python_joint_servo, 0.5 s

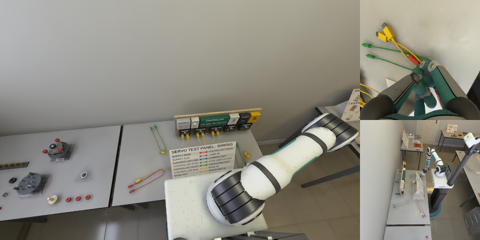R joints 69 70 118 -40 -28 -158, 264 -334 832, 36 -11 -93, -54 78 -30, 17, tips 0 32 87, 1 -3 140, -3 -10 124, -5 5 143, 18 6 102. Torso joints 920. Base. Camera 14 173 1858, 59 -9 -80, -14 -99 0
arm.servo_j([1.212, 1.221, 2.061, -0.692, -0.480, -2.756])
arm.gripper.move(0.017)
arm.move_thumb(0.000, 0.032, 0.087)
arm.move_index(0.001, -0.003, 0.140)
arm.move_middle(-0.003, -0.010, 0.124)
arm.move_ring(-0.005, 0.005, 0.143)
arm.move_little(0.018, 0.006, 0.102)
torso.move(0.920)
base.move(0.000, 0.000, 0.000)

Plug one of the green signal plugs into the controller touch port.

arm.servo_j([1.217, 1.190, 2.089, -0.702, -0.476, -2.751])
arm.gripper.move(0.022)
arm.move_thumb(0.000, 0.029, 0.100)
arm.move_index(-0.006, 0.002, 0.134)
arm.move_middle(-0.013, -0.018, 0.106)
arm.move_ring(0.004, -0.006, 0.133)
arm.move_little(0.021, 0.007, 0.091)
